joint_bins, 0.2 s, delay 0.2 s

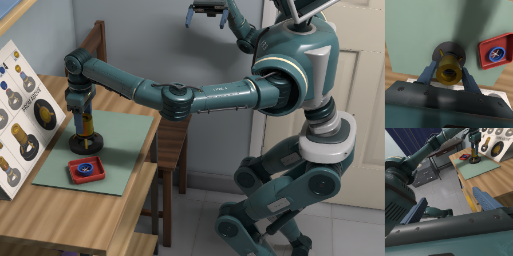R joints 47 31 -8 119 -69 92 -14, 362 -96 223, -8 92 -38, 99 4 -11, 110. L joints 97 46 -85 55 -92 101 -166, 572 416 87, 0 0 -100, -10 100 0, 60. Torso joints 257. Base. Camera -174 1726 1090, 25 -79 -56, -95 -31 2

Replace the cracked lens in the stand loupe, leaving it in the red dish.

128 128 128 128 128 128 128 255 127 128 130 129 127 129 209 138 128 128 128 128
